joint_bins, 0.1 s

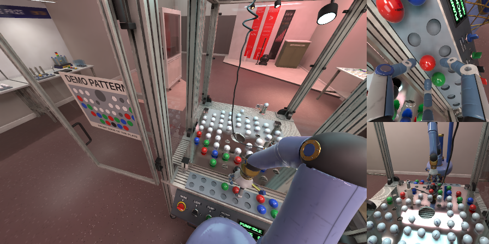R joints 14 26 16 130 -16 25 -105, 406 -1 63, 1 0 -100, -50 87 0, 55, tips 0 -36 147, 31 18 147, -31 18 146. Torso joints 543. Base. Head 20 39. Camera 21 180 779, 73 27 -63, 34 -94 0

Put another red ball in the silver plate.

128 128 128 128 128 128 128 99 128 128 128 128 128 128 128 128 128 128 128 128 128 128 128
